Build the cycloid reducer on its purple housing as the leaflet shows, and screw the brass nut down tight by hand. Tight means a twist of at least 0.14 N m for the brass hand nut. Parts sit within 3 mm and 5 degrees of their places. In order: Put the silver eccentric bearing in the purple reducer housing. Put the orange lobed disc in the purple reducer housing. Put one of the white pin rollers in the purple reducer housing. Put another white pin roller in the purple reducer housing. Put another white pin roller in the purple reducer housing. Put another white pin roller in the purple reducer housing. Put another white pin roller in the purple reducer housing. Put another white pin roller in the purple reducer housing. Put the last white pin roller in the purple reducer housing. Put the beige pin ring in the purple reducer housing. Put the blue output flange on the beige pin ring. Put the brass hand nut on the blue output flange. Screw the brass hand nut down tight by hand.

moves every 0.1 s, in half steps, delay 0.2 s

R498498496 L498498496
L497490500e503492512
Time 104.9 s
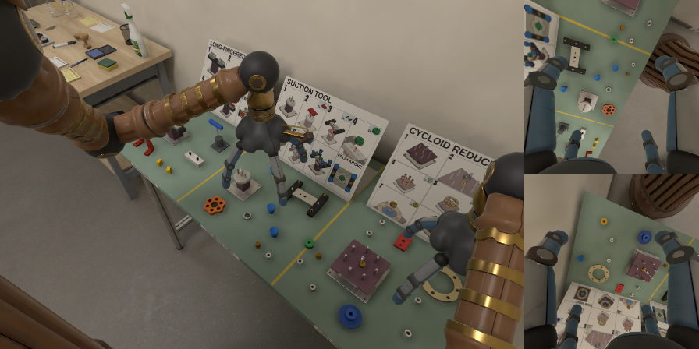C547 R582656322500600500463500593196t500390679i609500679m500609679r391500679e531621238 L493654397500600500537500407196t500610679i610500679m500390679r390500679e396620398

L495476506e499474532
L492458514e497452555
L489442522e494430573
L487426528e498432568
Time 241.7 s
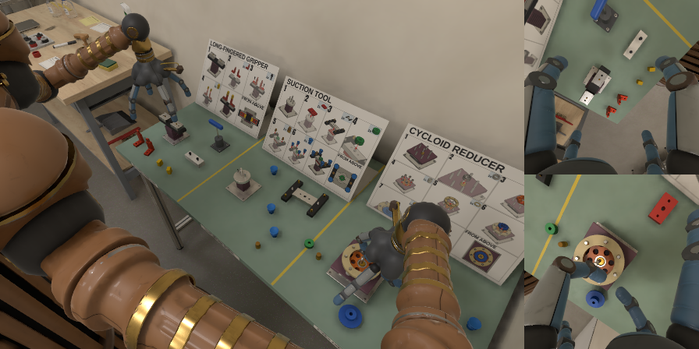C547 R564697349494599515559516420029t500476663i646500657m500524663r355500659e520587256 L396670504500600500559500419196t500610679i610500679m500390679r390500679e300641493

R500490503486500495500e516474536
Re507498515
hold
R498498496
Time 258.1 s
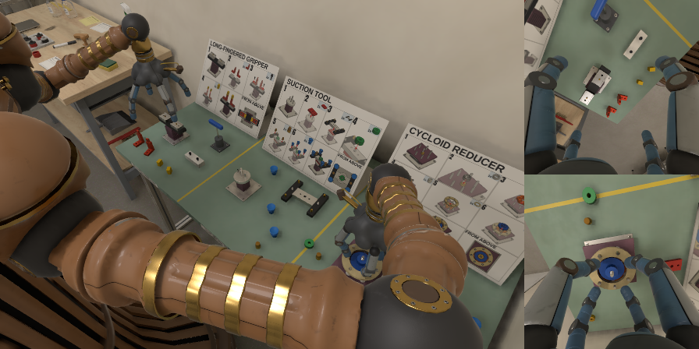C547 R557696357500600500599500485107t500436687i579500688m500562687r421500688e526576270 L396671504500600500559500419196t500610679i610500679m500390679r390500679e301641494

Rt500473493i526500484
Ri511500492r488500490
Ri509500492r491500492
Rr493500494
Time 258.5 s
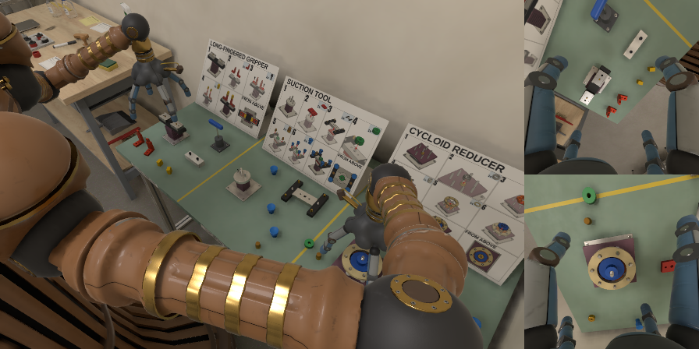C547 R557696357500600500599500485196t500390679i640500663m500609680r361500663e526576270 L396671504500600500559500419196t500610679i610500679m500390679r390500679e301641494

R500498497t500508500m500498500
R503490490t500514500m500492500
R506484477m500489500
R512486457t500509499m500490499
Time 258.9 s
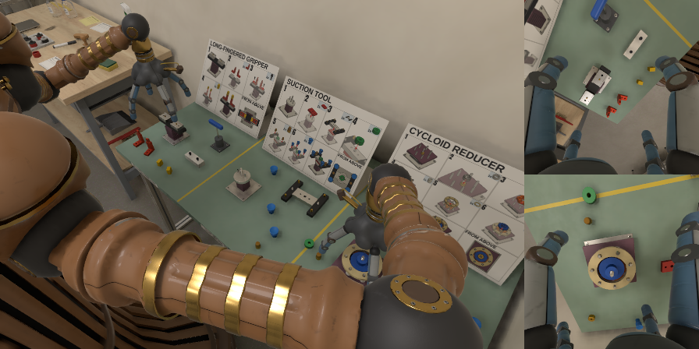C547 R557695357500600500599500485190t500397679i642500662m500606680r353500657e526576269 L396671504500600500559500419196t500610679i610500679m500390679r390500679e301641494

R518490437t500506500m500490499e483492463
R523492420t500505500m500489500e477492454
R529494412t500505500m500488500e473496448
R530498411t500506500m500488500e472498450
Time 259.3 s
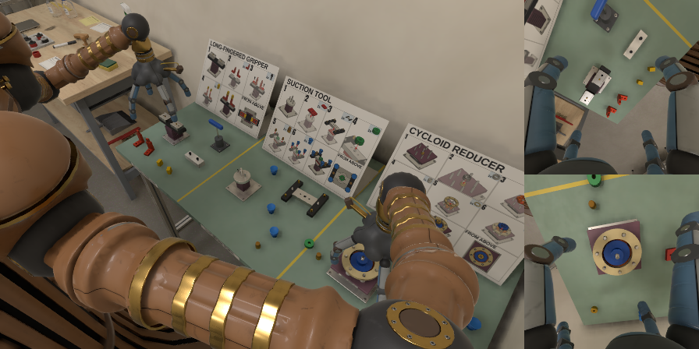C547 R561693344500600500599500485165t500407679i642500662m500592679r354500657e521574260 L396671504500600500559500419196t500610679i610500679m500390679r390500679e301641494

R530498411t500507500m500488500e472502453
R530500411t500507500m500488500e473504456
R528500409t500508500m500488500e472504457
R528500409t500508500m500488500e472506460
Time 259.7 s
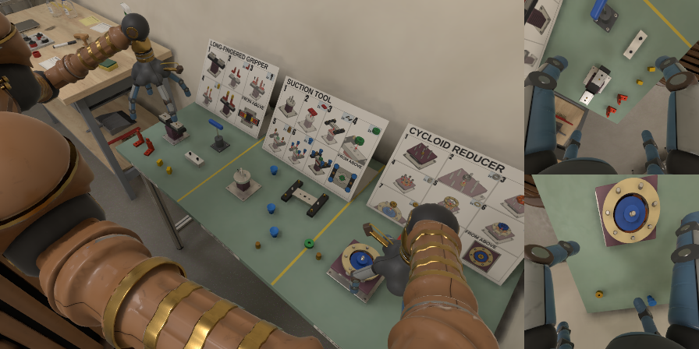C547 R568693324500600501599500486142t500415679i641500662m500577679r354500657e514573248 L396670504500600500559500419196t500610679i610500679m500390679r390500679e301641494

R527502411t500508500m500488500e474508464
R528510414t500508500m500488500e482510474
R526518420t500508500m500488500e485514479
R520524438t500510500m500488500
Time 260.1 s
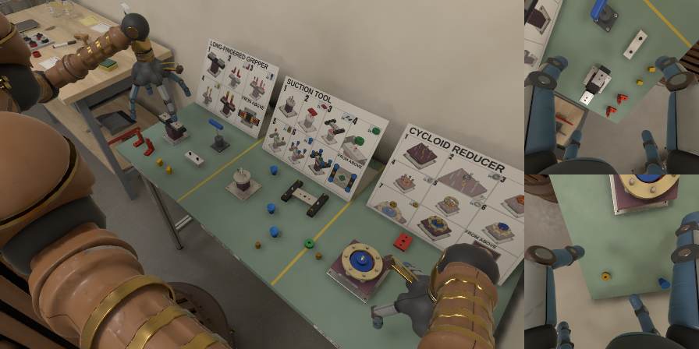C547 R575694304500600501599500485118t500426679i641500662m500562679r354500657e508575240 L396670504500600500559500419196t500610679i610500679m500390679r390500679e301641494

R512530459t500512500m500488500
R505528479t500512500m500488496
R500520493t500512500m500488491
R497510500t500512500m500490490
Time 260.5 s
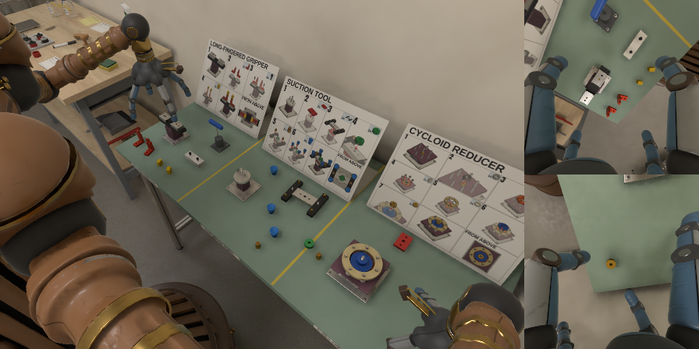C547 R579700294499600501599501485089t500440679i641500662m500548678r354500657e506580237 L396670504500600500559500419196t500610679i610500679m500390679r390500679e301641494

R497502500t500512498m500488488
Rt500512493m500495493
Rt500511489m500496495
Rt500510488m500498498
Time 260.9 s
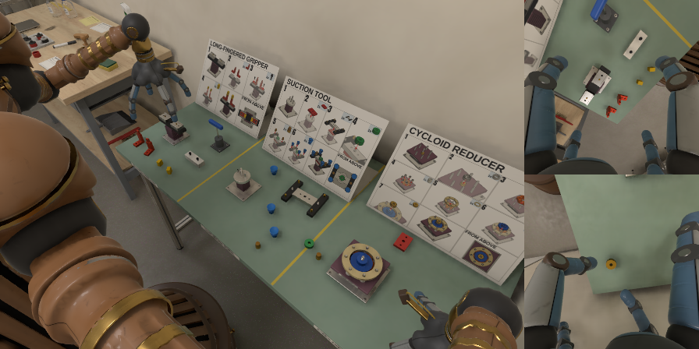C547 R579702294500600500599500485059t500455676i641500662m500534665r354500657e507581237 L396670504500600500559500419196t500610679i610500679m500390679r390500679e301641494

Rt500509494i504500496m500498498
Rt500504500i502500498m500492496r503500502
Rt500497502i505500496m500499500r501500500
R497504500t500500497m500499501r499500499
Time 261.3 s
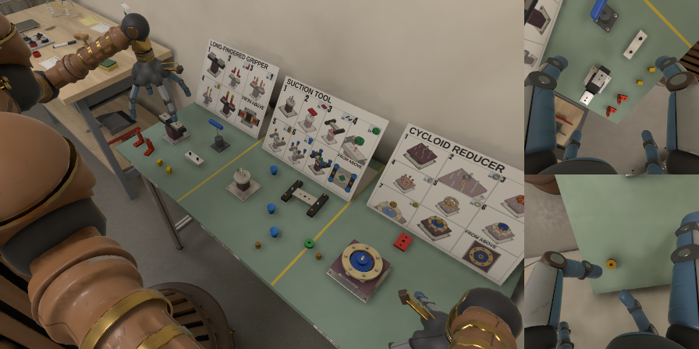C547 R579702294500600500599500485045t500467666i641500662m500531662r355500658e507581237 L396670504500600500559500419196t500610679i610500679m500390679r390500679e301641494

R498516499t500503495
R498534499t500505496
R498550499t500501499i502500498m500499499r501500501e510534510
R497556500t500501499i499500500m500495498r505500504e513536512
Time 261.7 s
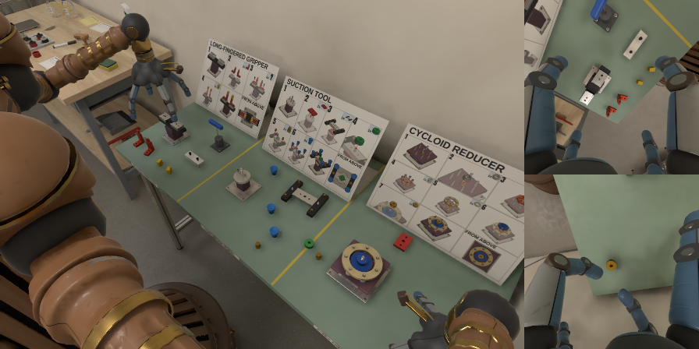C547 R579706294500600500599500485042t500468663i644500659m500530663r353500657e507584238 L396670504500600500559500419196t500610679i610500679m500390679r390500679e301641494

R497554500t500502500i502500498m500500501r501500500e511532513
R497548498t500500499i502500498m500498499r500500501
R497538498t500501500i505500496m500502501r497500498
R497528500i505500496
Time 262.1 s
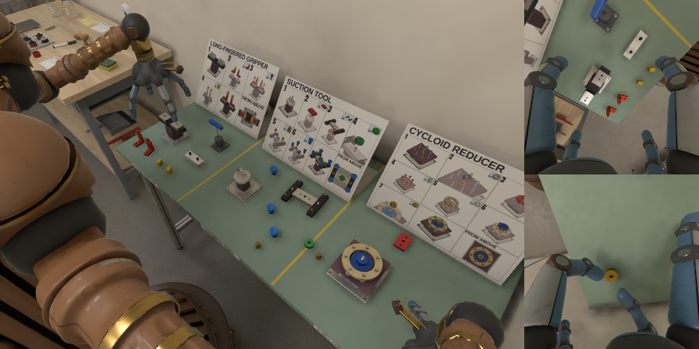C547 R579719294499600500599501485039t500470662i642500661m500528662r356500659e509592240 L396671504500600500559500419196t500610679i610500679m500390679r390500679e301641494

R497520500t500501501m500502501
R497512500
hold
hold
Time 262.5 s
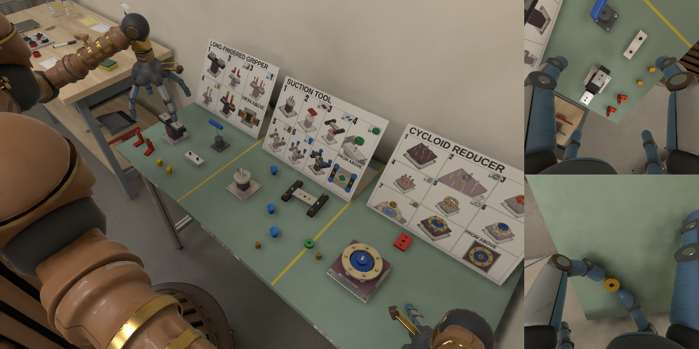C547 R579724294500600500599500485040t500470663i645500659m500529662r354500657e509596240 L396670504500600500559500419196t500610679i610500679m500390679r390500679e301641494

Rt500505500m500496500
hold
Rt500505500m500495500
Rt500504500m500495500
Rt500504500m500496500
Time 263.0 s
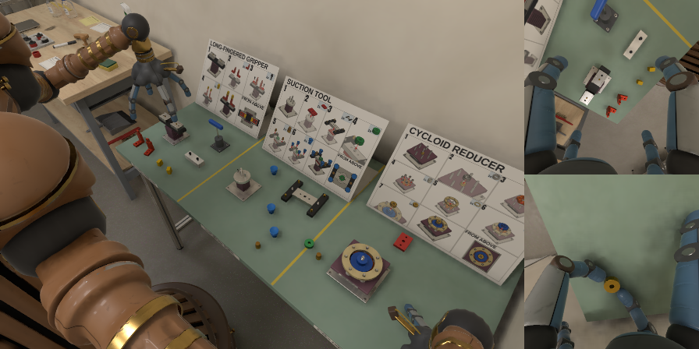C547 R579724294500600500599500485032t500475663i645500659m500526662r354500657e510596240 L396670504500600500559500419196t500610679i610500679m500390679r390500679e301641494

Rt500504500m500495500
Rt500500499m500499499
Rt500502498i499500500m500495497r502500502
Rt500505496i495500504m500492494r506500505
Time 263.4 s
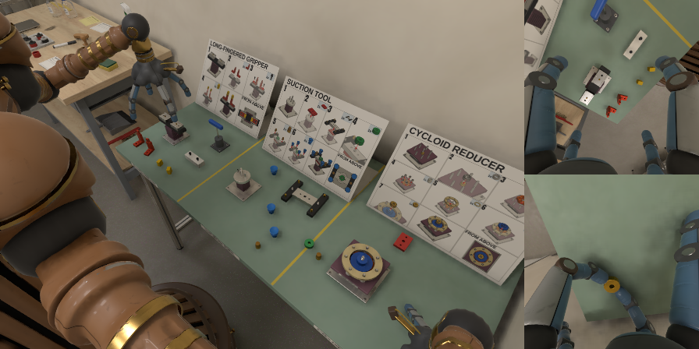C547 R579724294500600500599500485025t500478663i645500659m500523663r354500657e509596240 L396670504500600500559500419196t500610679i610500679m500390679r390500679e301641494

R498494499t500506496i492500506m500491494r510500508
R498484499i493500505m500491495
R498470499i494500504r508500506
R497454500t500506497i498500502r508500506e500468497
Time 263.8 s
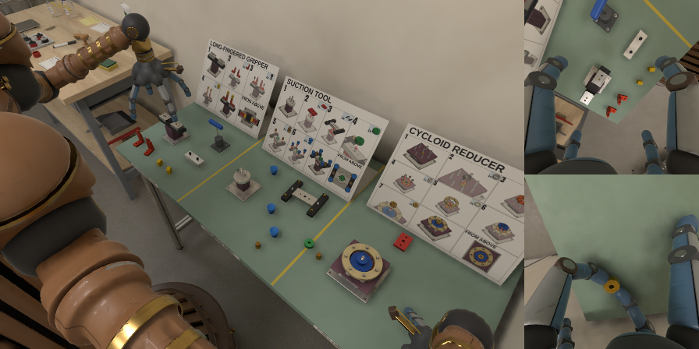C547 R579723294500600500599500485023t500479662i633500668m500521661r363500665e509595240 L396670504500600500559500419196t500610679i610500679m500390679r390500679e301641494

R495438506i501500499r508500505e501458498
R490424517r508500505e497448498
R485420534500498500500i500499500r507500504e504446508
R477430560499494502500i496500503r508500504
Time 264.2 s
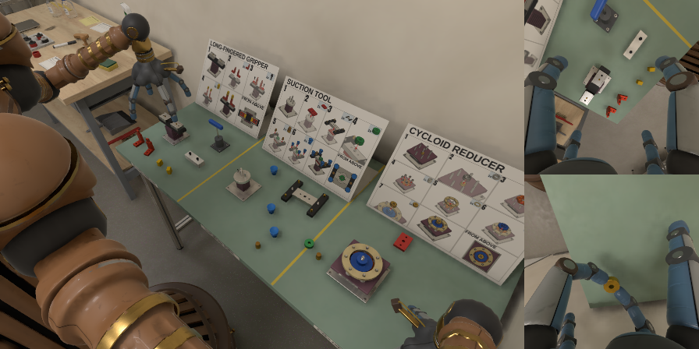C547 R578710296500600500599500485023t500479662i629500671m499521662r372500671e508585239 L396670504500600500559500419196t500610679i610500679m500390679r390500679e301641494

R473442579499492502500
R467462590502492501500i499500500r505500503e526476536
R464478595502492501500i502500498r505500502
R464488597500492500500
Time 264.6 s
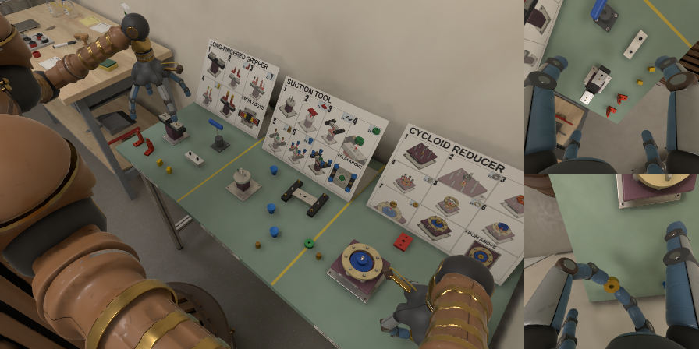C547 R572698312500600500600500490023t500479662i626500673m499521662r380500675e511577243 L396670504500600500559500419196t500610679i610500679m500390679r390500679e301641494

R464496597500494500500e536502553
R465498596502494501500e537502559
R466498591502492501500e535506560
R469498584502492501500e532510558
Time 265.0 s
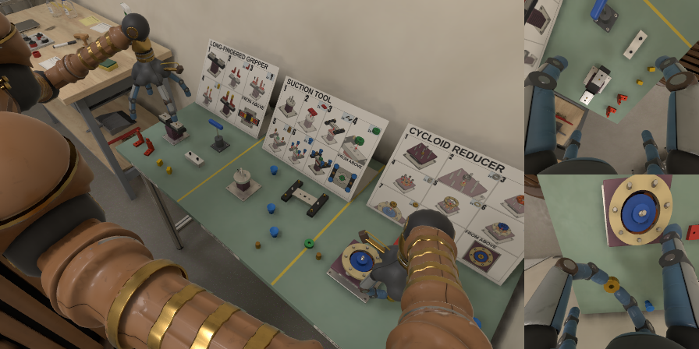C547 R565697333500600500600500495023t500479662i623500675m499521662r384500677e518576254 L396671504500600500559500419196t500610679i610500679m500390679r390500679e301641494

R473500574502494501500
R477502562500496500500
R481504550500496500500
R484506540
